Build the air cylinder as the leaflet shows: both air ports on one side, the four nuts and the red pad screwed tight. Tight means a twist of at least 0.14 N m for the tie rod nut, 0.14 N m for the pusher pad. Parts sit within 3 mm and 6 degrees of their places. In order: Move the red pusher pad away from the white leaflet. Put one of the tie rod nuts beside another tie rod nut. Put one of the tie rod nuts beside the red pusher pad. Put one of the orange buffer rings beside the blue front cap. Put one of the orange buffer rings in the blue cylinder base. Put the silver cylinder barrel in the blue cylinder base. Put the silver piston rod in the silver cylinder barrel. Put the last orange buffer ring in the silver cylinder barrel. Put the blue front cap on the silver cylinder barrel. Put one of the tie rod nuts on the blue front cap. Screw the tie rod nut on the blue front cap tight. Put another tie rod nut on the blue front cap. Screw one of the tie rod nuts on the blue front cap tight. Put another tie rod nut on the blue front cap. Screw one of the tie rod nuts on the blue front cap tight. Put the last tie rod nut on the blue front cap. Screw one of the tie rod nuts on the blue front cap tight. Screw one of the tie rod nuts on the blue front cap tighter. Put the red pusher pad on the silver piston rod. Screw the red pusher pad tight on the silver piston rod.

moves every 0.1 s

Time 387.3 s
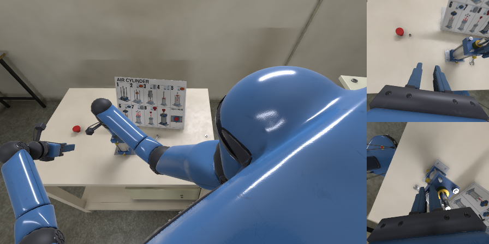C552 R423681363501600500430501571012e485636314 L372670347509582556599500484031e416627251 E452552

hold
hold
hold
hold
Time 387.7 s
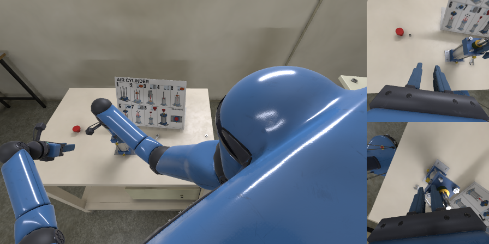C552 R423681363501600500430501571018e484636314 L372670347509582556599500484031e416627251 E452552

R500500499500498500500
R497500494500487500500
R496500488500474500500
R501499488500459500500
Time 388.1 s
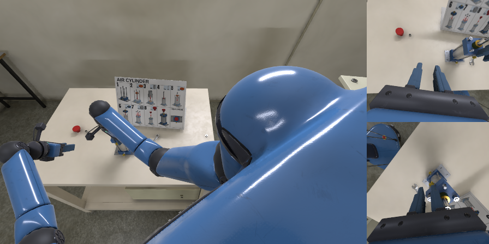C552 R422681359501600500412501548018e484637313 L372670347509582556599500484031e416627251 E452552

R507499491500448500500
R512500496500443500500
R513500500499442500500
R513500504499442500500
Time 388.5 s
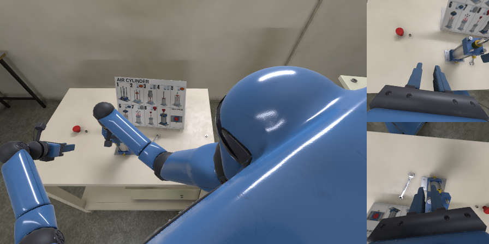C552 R427681358501600501407501464018e488640311 L372670347509582556599500484031e416627252 E452552

R511500507500442500500
R509500509500442500500
R507499510500442500500
R505499511501442500500
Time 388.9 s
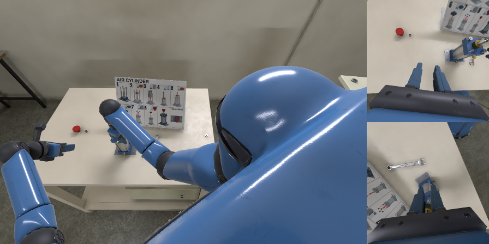C552 R431680362500600501470501405018e490641312 L372670347509582556599500484031e416627251 E452552

R502500512501442500500
R498500512500442500500
R493499510500444500500
R489499503500454500500
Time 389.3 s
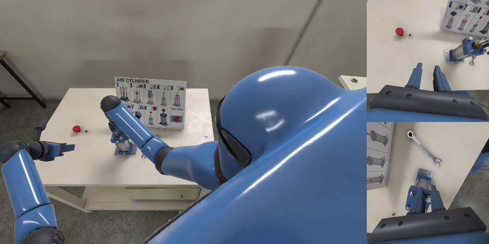C552 R430681367499600500545501411018e489639315 L372670347509582556599500484031e416628251 E452552

R487500497501467500500
R492500496501483500500
R498499498500495500500
hold
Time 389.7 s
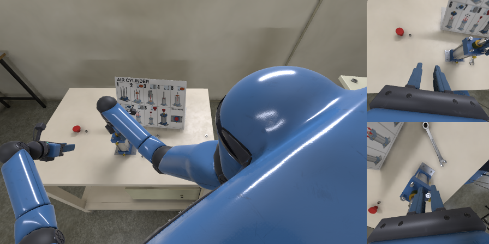C552 R426681366499600500571501429018e487637315 L372670347509582556599500484031e416627252 E452552

hold
hold
hold
R500500499500500500482
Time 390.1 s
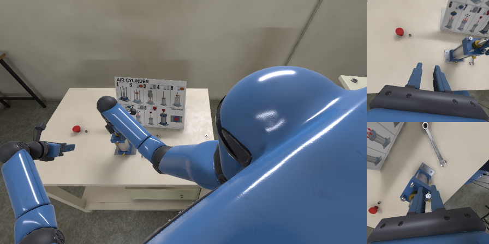C552 R426681366499600500570501429018e487637315 L372670347509582556599500484031e416627251 E452552

hold
hold
hold
hold
hold
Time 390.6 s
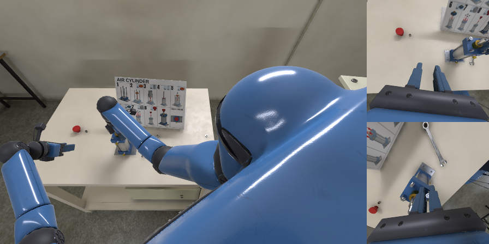C552 R426681366499600500570501429012e487637315 L372670347509582556599500484031e416627251 E452552

R501500498500513500500
R502500497500537500500
R503500496500553500500
R502500495500558500500
